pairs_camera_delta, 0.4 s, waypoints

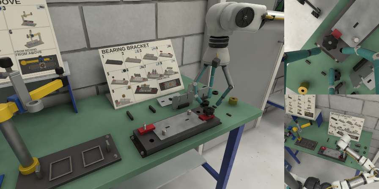R 261 20 613, 6 89 46, -60 -33 72, 56, tips 0 -35 199, 30 17 199, -29 17 199. Base. Camera 1225, -6 -89 -46

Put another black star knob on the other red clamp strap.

position x=+30 y=-13 z=+106 rotation rx=-0.9 ry=-15.2 rz=-8.2 grip=-1 thumb thumb_x=+0 thumb_y=+0 thumb_z=+0 index index_x=+0 index_y=+0 index_z=+0 middle middle_x=+0 middle_y=+0 middle_z=+0 | base forward=+0 left=+0 turn_left=+0.0
